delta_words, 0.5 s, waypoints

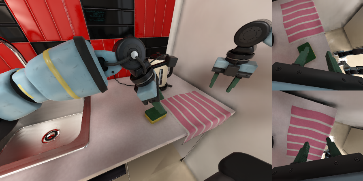R 381 226 346, 8 100 5, 76 -3 -65, 51. L 92 231 244, 54 84 5, -14 15 -98, 51. Camera 1246, 0 58 81, 100 0 0

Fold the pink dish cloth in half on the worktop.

R right 34 down 25 away 31 tipaway 2 cw 19 tipright 1 close 13 L right 43 down 24 away 36 tipnear 4 ccw 18 tipright 10 close 13
